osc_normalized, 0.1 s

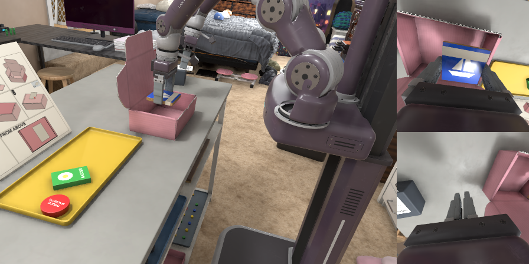R 516 -278 944, 13 21 -97, -37 92 15, 10. L 483 18 920, 3 1 -100, -2 100 1, 89. Base. Camera 151 875 1283, 20 -86 -47, -96 -28 10

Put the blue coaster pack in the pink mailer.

[0.000, 0.000, 0.000, 0.000, 0.000, 0.000, 0.79, 0.017, -0.108, -0.022, 0.001, 0.013, 0.001, -0.78, 0.000, 0.000, 0.000]
